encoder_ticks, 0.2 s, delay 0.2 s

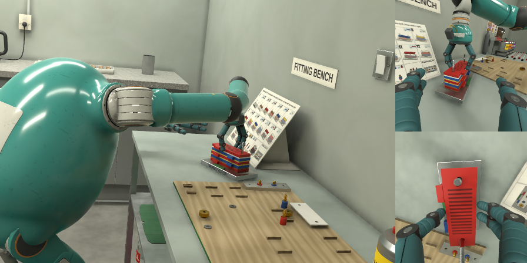R joints 109 41 -62 56 82 -97 48, 658 -145 95, 0 0 -100, 99 -17 0, 57, tips 0 -38 146, 12 37 146, -12 37 146. L joints 92 59 -77 79 9 39 157, 621 19 129, 18 -98 -9, -98 -18 0, 126, tips 0 75 145, 12 -74 147, -12 -74 147. Torso joints 371. Base. Camera -782 -1230 583, 73 64 -24, 67 -73 11
3285,2513,1341,2680,2984,947,2589,57,0,-38,146,12,37,146,-12,37,146,3089,2715,1168,2950,2150,2492,3832,126,0,75,145,12,-74,147,-12,-74,147,371,0,0,2048

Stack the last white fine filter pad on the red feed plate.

3291,2514,1344,2679,2985,940,2588,63,0,-41,146,12,40,146,-12,40,146,3089,2715,1168,2950,2150,2492,3832,126,0,75,145,12,-74,147,-12,-74,147,371,0,0,2048
